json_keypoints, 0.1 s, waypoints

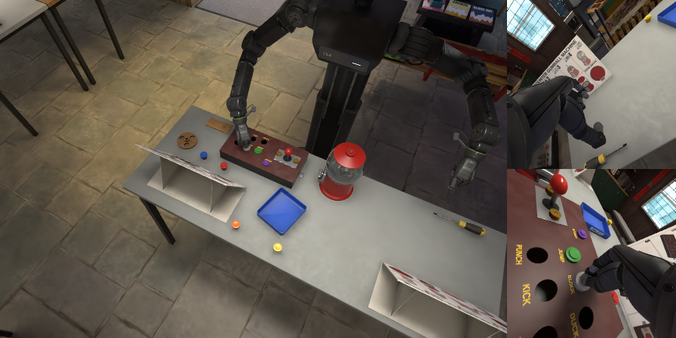R 380 -279 884, 3 2 -100, 70 71 3, 0, tips 12 36 104, 20 40 105, 4 40 104, -9 36 48, -18 35 43. L 293 532 1072, 0 0 -100, -100 0 0, 33, tips 13 -8 92, 13 -70 93, 5 -37 62, -8 -34 55, -18 -33 50. Base. Camera 1159 176 2090, -47 -25 -84, -47 88 0
{"right": {"points": [377.2, -281.6, 1003.9, 373.4, -286.2, 883.7, 387.4, -271.9, 884.3], "thumb": [12.2, 36.0, 103.8], "index": [19.6, 40.3, 104.6], "middle": [4.3, 39.8, 104.2], "ring": [-8.7, 35.7, 47.6], "little": [-18.2, 35.0, 43.4]}, "left": {"points": [292.7, 532.6, 1191.7, 266.2, 532.2, 1071.7, 319.2, 531.9, 1071.7], "thumb": [12.6, -8.1, 92.0], "index": [12.5, -70.4, 92.5], "middle": [4.7, -37.0, 62.1], "ring": [-8.2, -33.7, 55.3], "little": [-18.1, -32.9, 50.3]}, "base": [0.0, 0.0, 0.000]}

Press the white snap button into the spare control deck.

{"right": {"points": [377.3, -282.0, 1019.0, 373.5, -286.2, 898.7, 387.6, -272.0, 899.4], "thumb": [14.3, 48.8, 98.8], "index": [18.0, 35.0, 102.5], "middle": [4.5, 35.3, 101.3], "ring": [-8.9, 35.5, 48.0], "little": [-18.1, 34.9, 42.4]}, "left": {"points": [295.0, 532.1, 1191.4, 268.2, 532.3, 1071.4, 321.3, 531.3, 1071.3], "thumb": [12.4, -8.5, 91.8], "index": [12.5, -69.6, 92.2], "middle": [4.7, -37.0, 61.7], "ring": [-8.2, -33.8, 54.8], "little": [-18.0, -32.9, 50.3]}, "base": [-0.7, -0.7, 0.000]}
